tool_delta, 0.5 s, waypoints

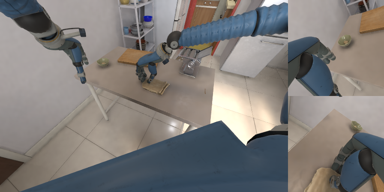R 15 487 589, 1 100 -1, -89 1 46, 20, tips 28 54 195, 37 99 198, 7 103 198, -22 106 194. L -346 355 520, 0 100 0, 32 0 -95, 154, tips 26 17 196, 37 -167 198, 7 -168 200, -22 -169 194. Camera 523, 0 75 67, 100 0 0

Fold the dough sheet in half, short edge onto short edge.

R500501512499500500517t498486504i500506502m500502501r500500500 L500500500500500500500
